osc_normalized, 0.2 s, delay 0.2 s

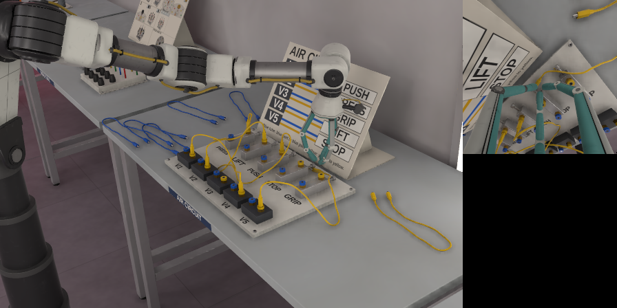R 517 -640 57, 1 15 -99, -95 30 4, 11, tips 0 -13 199, 10 6 199, -9 5 198. Base. Camera -910 -1111 902, 78 40 -48, 43 -90 -7

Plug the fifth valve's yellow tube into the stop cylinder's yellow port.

[-0.003, -0.004, -0.063, 0.000, 0.000, 0.000, 0.84, 0.000, 0.000, 0.000, 0.000, 0.000, 0.000, 0.000, 0.000, 0.000, 0.000, 0.000, 0.000]
